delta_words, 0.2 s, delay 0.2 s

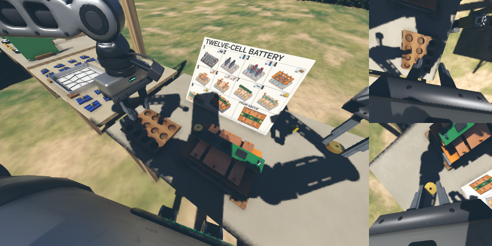R 361 256 144, -23 96 -15, -54 0 84, 29. L -131 250 254, 0 100 0, -57 0 -82, 42. Base. Head 16 50. Camera 447, 0 77 64, 100 0 0

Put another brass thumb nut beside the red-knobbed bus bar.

R left 56 down 9 near 5 ccw 30 close 11 L right 0 tipaway 0 B500500500 E500499
